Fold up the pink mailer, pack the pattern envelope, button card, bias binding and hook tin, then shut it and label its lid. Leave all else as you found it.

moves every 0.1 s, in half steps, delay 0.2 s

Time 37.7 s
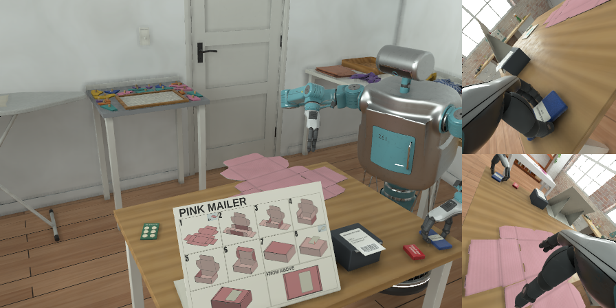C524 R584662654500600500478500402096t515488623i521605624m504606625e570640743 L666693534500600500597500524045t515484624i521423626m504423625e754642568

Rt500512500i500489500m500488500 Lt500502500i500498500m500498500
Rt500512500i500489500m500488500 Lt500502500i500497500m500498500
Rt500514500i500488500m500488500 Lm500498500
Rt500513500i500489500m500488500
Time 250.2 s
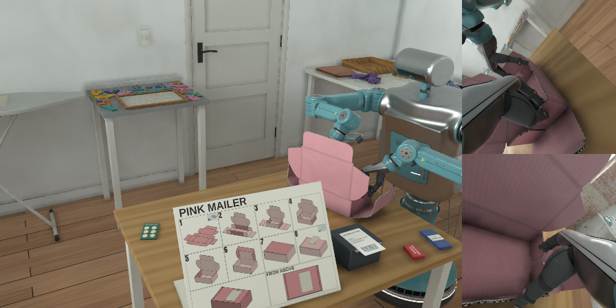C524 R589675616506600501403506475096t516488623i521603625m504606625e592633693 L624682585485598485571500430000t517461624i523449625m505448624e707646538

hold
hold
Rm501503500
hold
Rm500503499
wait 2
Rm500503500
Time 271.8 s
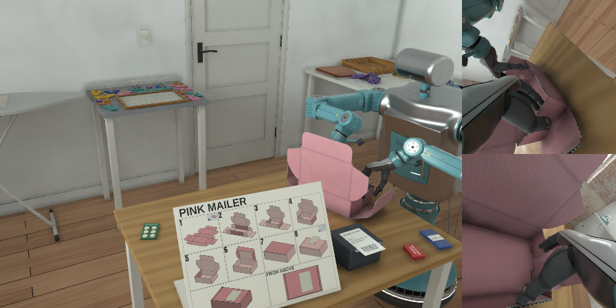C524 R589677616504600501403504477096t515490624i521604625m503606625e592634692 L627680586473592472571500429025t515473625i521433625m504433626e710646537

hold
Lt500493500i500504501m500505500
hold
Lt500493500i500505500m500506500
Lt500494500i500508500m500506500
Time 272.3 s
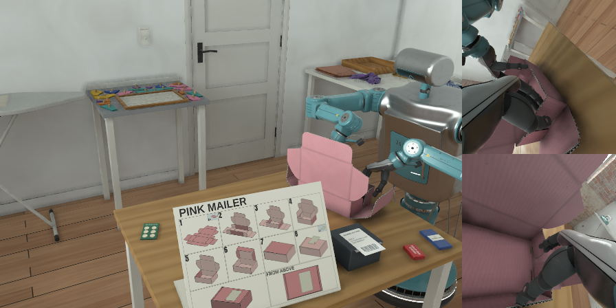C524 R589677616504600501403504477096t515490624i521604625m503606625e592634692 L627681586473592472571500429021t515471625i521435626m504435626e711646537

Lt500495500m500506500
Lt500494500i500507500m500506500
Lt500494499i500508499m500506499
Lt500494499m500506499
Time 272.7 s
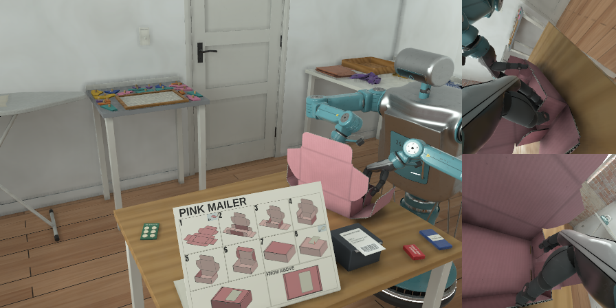C524 R589677616504600501403504477096t515490624i521604625m503606625e592634692 L627681586473592472571500429006t515463625i521442626m504442626e711646537

Lt500494498i500505498m500501499
Lt501484494i499510495m500503498
Lt503474488i499516492m500506496
Lt503473487i499519491m501508496
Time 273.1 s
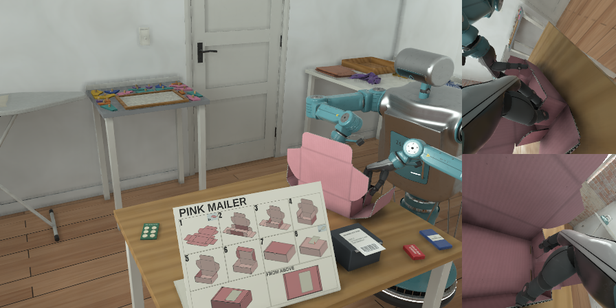C524 R589677616504600501403504477096t515490624i521604625m503606625e592634692 L627681586473592472571500429000t515461625i521446626m504446625e711646537

hold
hold
Lt503475488m500508496
L500498500
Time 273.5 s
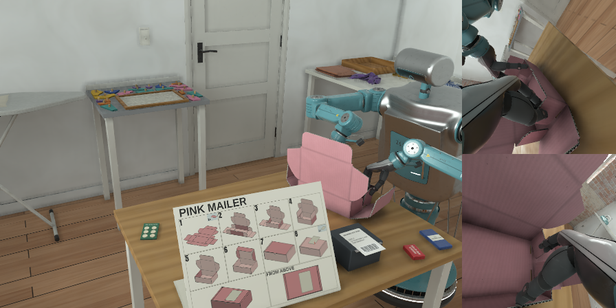C524 R589677616504600501403504477096t515491624i521604625m503607625e592634692 L627681586473592472571500429000t515458624i518446625m505446625e711647537

hold
hold
Rt498488496 L498500500
Rt498490497
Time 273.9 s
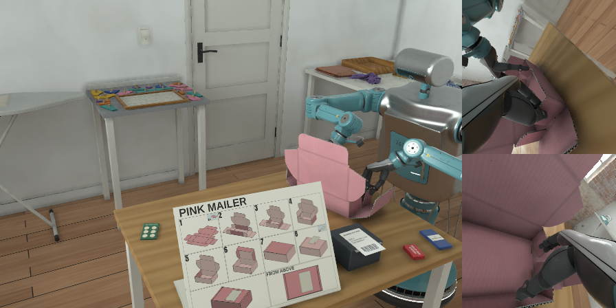C524 R589678616504600501403504478094t518496626i521604625m503607625e592634692 L627680586473592472571500429000t514458624i518446625m504447624e711646537

Rt499494498
Rt498500500i500501500m501498500
R496496496t499499500i500502500m501500500
R491490493t499499500
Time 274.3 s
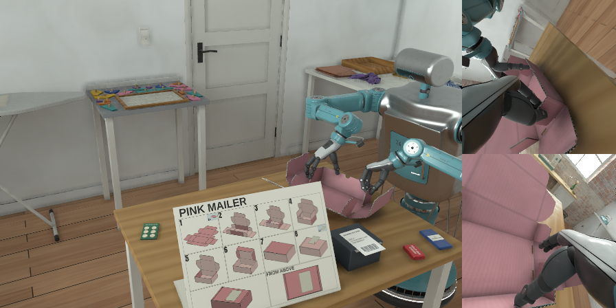C524 R589678616504600501403504478096t516489623i521604625m504607625e592634692 L627680586473592472571500429000t514458624i518446625m504447624e710646537

R487486489
R483484485
R477482481 L498504498504500496500
R471482478 L494506494509500491500
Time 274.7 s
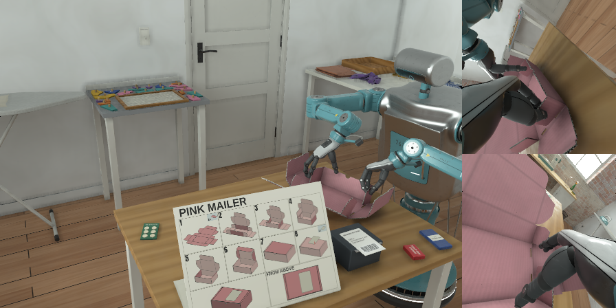C524 R587676614504600501403504478096t515488623i521604625m504606625e592633691 L627680586473592472571500429000t514458624i518446625m504447624e710646537

R466486474 L490506493513500489500
R466490472 L490506493515500487500
R468492472 L491508493515500485500
R468494472 L491508493513500487500
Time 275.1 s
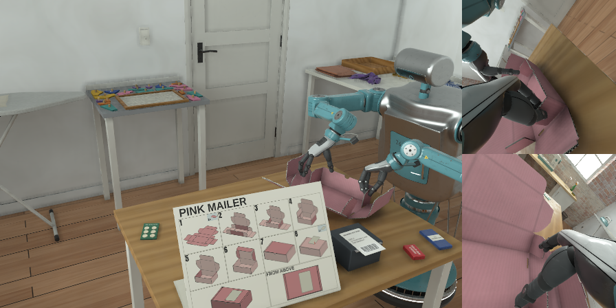C524 R581672609504600501403504478096t515488623i521604625m504606625e593631688 L625681585479595479571500429000t514459624i518447625m504447624e710646537

R474496478 L496506494507500491500
R483496483500498502500e505490490
R488496495500486500500
R490498507500474500500
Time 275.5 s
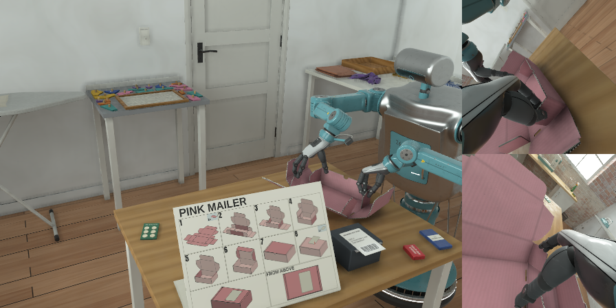C524 R575671604504600501403504477096t515488623i521604625m504606625e595630683 L624682584486598486571500429000t514459624i517447625m504447624e708646537

R491498513498468500500
R493500510500468500500
R490502507500470498500
R490506503500472498500
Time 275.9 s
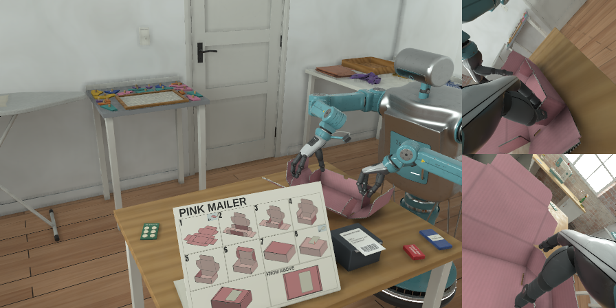C524 R573670605503600501409504460096t515488623i521604625m504606625e594630687 L624682584486598486571500429000t514459624i517447625m504447624e708646538

R492504501500484500500
R498502500500494500500
hold
hold
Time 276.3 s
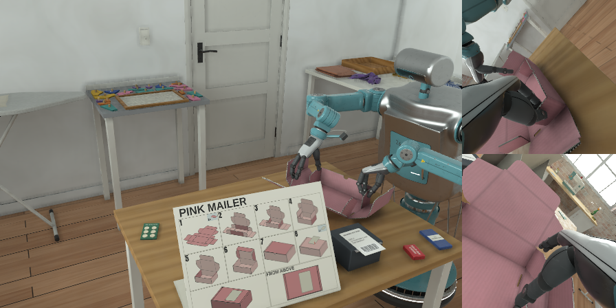C524 R571671605504600502416504446096t515488623i521604625m504606625e592631691 L624682584486598486571500429000t514459624i517447625m504447624e708646537

R498506500500510500500
R498510502500518502500
R500512502500514502500
R502510504
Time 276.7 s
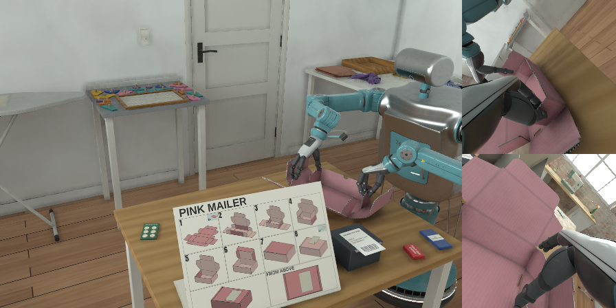C524 R571672606504600502414504449096t515488623i521604625m504606625e592631691 L624682584486598486571500429000t514459624i517447625m504447624e708646537

R509504507 L500504500502500498500i502519491m500507497
R513498511 L498504500
R517496517e495492516 L498506500502500496500
R519496521 L500506500504500496500i500518492
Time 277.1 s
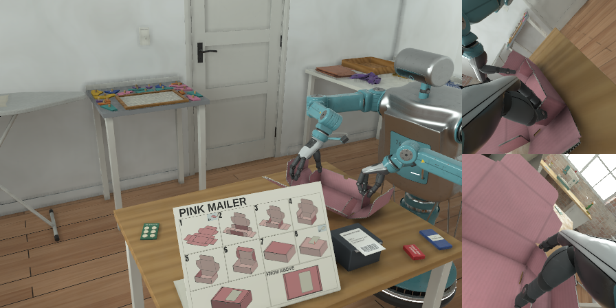C524 R572673607503600502412504453096t515488623i521604625m505607625e592632691 L624682584486598487571500430000t514458624i519447625m504446624e708646538

R523496521m499499501 L500504498
R527500520m499498501
R527504520500500498500 Li502520490
R525508518
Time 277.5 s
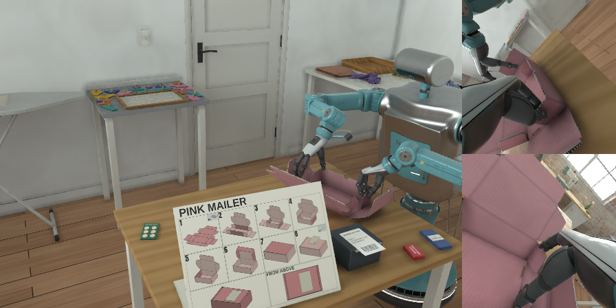C524 R577672611503600502412503453096t515488623i521604625m504609625e591631695 L624683584488599489571500429000t514458624i516447625m504446625e707647538

R523514517m500496501
R523516515m500495501 Li498516493
R519518513m501495501
R515518511m501495501
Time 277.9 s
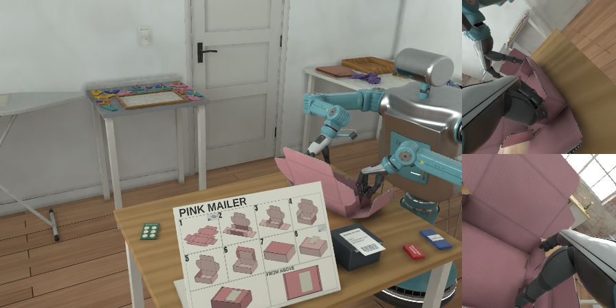C524 R582673615502600501412502453096t515488623i521604625m503609625e591632698 L624682584488599489571501430000t515459624i522447625m504446625e707647538

R510518507 Li503520490
R506516504
R502512502
Rm501502501 Li499517492
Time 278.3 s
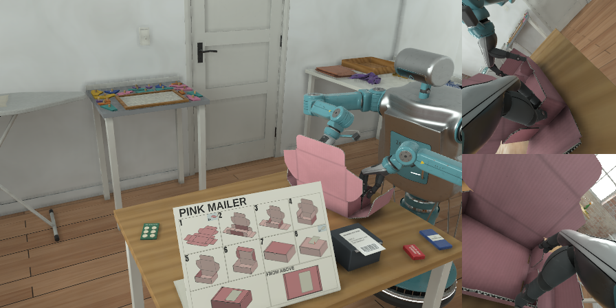C524 R585674616502600501412502453096t515488623i521604625m504603625e590633700 L624682584488599489571500430000t514459624i519447625m504446625e707647538

L500504502i499516493
Rm501504500 Li497514494
Rm501505500 Lt502474488i492510496
hold
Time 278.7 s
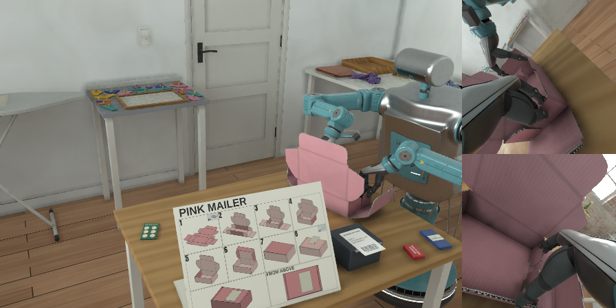C524 R585674617502600501412502453096t515488623i521604625m504602626e590633700 L623682584488599489571501430000t516459624i529448625m504446625e707647538

Rm500506500 Lt504475488i496515493
Rm500506500 Lt505476489i498518492m501509495
R500510500502502496500m500506500
R502512498502510496500m500506500 Li495515493
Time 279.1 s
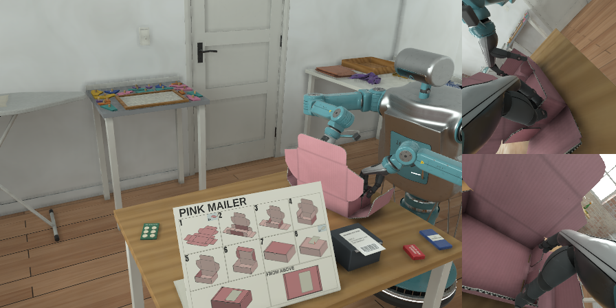C524 R585674617502600501412502453096t515488623i521604625m504604625e590633700 L624682584488599489571501430000t514458624i523446626m503445625e707647538

R506514496504516494500 Lt503475488i492513494
R506516494504520494500
R506516496502520494500m501502500e505500480 Li495516493
R504516496502516494500
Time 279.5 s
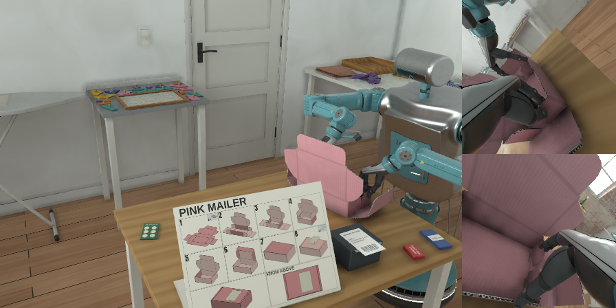C524 R586674616502600501408502461096t515488623i521604625m503608625e591633698 L624682584488599489571501430000t515458624i524446626m504446625e707647538

R502516496503512492500m502501500
hold
Rm502500501
Lt505475488
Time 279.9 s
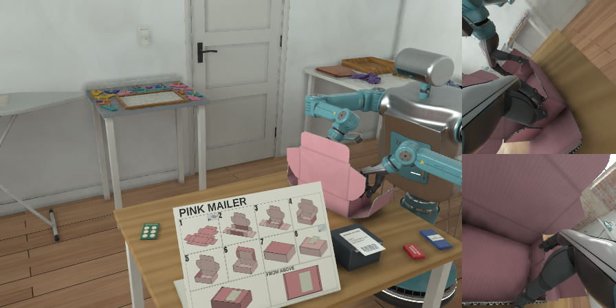C524 R587675616503600501404503472096t515488623i521604625m503608625e591633694 L624682584488599489571501430000t515458624i526447626m504446625e707647538

Li493517492
hold
Rm502503500
hold
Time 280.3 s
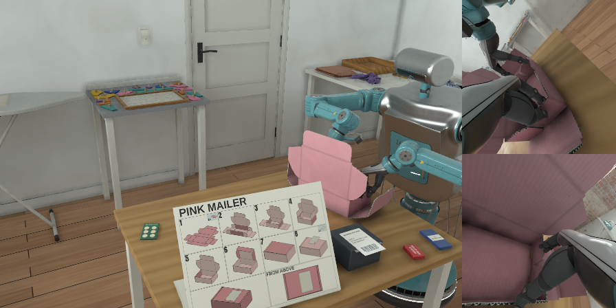C524 R587675616504600501404504472096t515488623i521604625m504605626e592633694 L624682584488599489571501430000t516458624i528447625m504446624e707647538

Rm502504500
R498510502500494496500 Lt505474488i491517492
R498512506500486498500m502505500 L502506498502500496500
R498512506500486498500 L500506498i492519491m501509496
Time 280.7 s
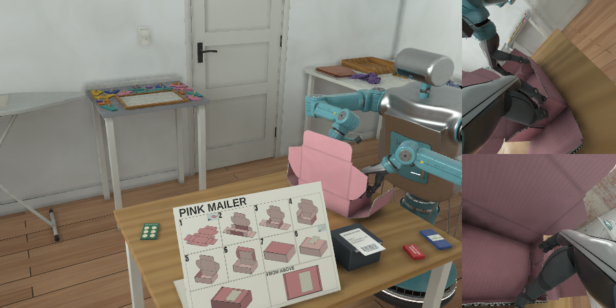C524 R587675616504600501404504471096t515488623i521604625m504605626e592633694 L624682584488599489571501430000t517459624i528447625m504446624e707647538

R498512502500492500500
R498514498m501505499 L498506498500502498500
R500514498502498500500
R500516498
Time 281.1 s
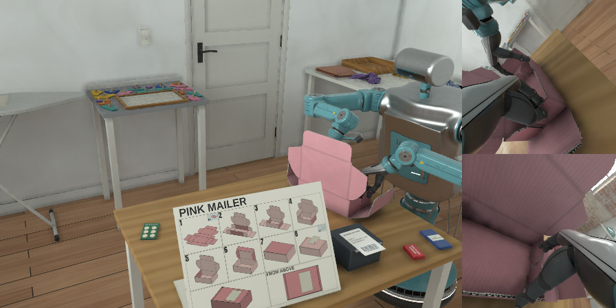C524 R587676617501600500406501465096t515488623i521604625m505605626e591633697 L624682584489599489571500430000t515458624i523446626m504446625e707647538

R498516498500500498500
R498516498500500498500m501504500
Lt507475488
R498516498
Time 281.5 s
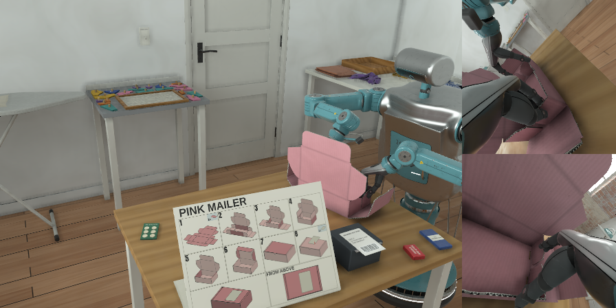C524 R587676617499600500406499465096t515487623i521604625m504607625e591634697 L624682584489599490571500429000t515458624i523446626m504446625e707647538

Rt501502501m501503501
Lt507476489
Rt501503501 Lt504488496i498509496m500504498
R498518498504498494500 Lt500501500i500499500m500499500
R498518500503498492500t501503501 L500502500
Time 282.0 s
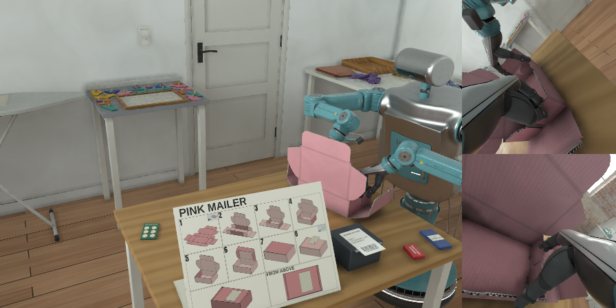C524 R587676617499600499406498465096t515486622i521604625m504607625e591634697 L624682584489599490571500429000t516458624i523446626m504446625e707647538

Rt501503501m502503500 L498500500t500501500i500498500m500498500
Rt501503501m502503500 L500476498502498500500t500501500i500498500m500498500
L502440496t500503500i500497500m500496500
Rt502502501m501502501 L503418486508492505500t500510500i500490499m500491500
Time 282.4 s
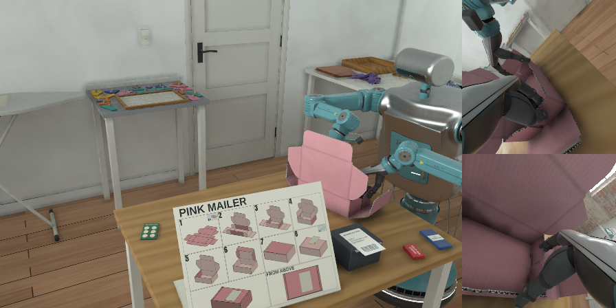C524 R587676617500600500406500465096t515488623i521604625m504608625e591634697 L624682584490599489571500429001t515461624i523444626m504445625e706647538

Rm501501501 L498416472515484513500t500514500i499486499m500487500
L497428460521478515500t500516500i498485499m500487500
L499446456525476512500t500512500m500490500e547486489
L507466453525472510500i499496500
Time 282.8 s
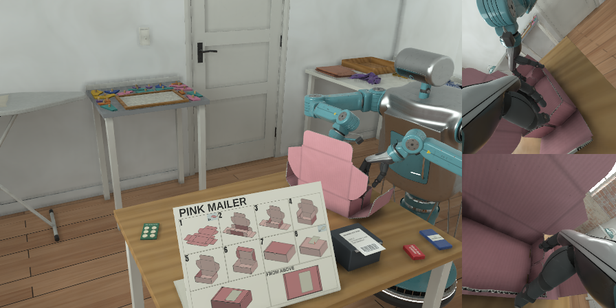C524 R588676617500600500406500465096t516488623i521604625m505608625e591634697 L624667581486599495575507434018t515469624i523435625m504436625e709642536

Rm501501500 L515478451524472506500
Rt500502500 L523492450526472502500
Rm501500500 L527502450526472498500
R498514498t500502501m500500501 L533508452526472496500
